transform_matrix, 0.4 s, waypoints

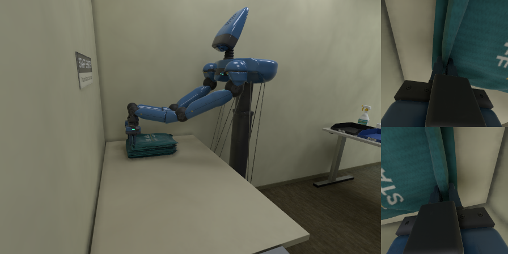R 718 -141 87, 10 1 -100, 99 9 10, 24. L 705 10 88, 10 1 -99, -99 -9 -10, 15. Base. Camera 650 1332 571, -25 -93 -27, -97 25 3
right matrix: -0.088 0.991 0.096 0.718 0.996 0.088 0.007 -0.141 -0.001 0.096 -0.995 0.087; gripper: 0.024
left matrix: 0.094 -0.990 0.101 0.705 -0.996 -0.094 0.007 0.010 0.002 -0.101 -0.995 0.088; gripper: 0.015
base: 0.000 0.000 0.000

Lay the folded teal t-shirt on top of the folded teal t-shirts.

right matrix: -0.088 0.983 0.160 0.729 0.996 0.086 0.017 -0.141 0.003 0.161 -0.987 0.089; gripper: 0.048
left matrix: 0.095 -0.982 0.161 0.716 -0.996 -0.093 0.017 0.010 -0.002 -0.161 -0.987 0.090; gripper: 0.044
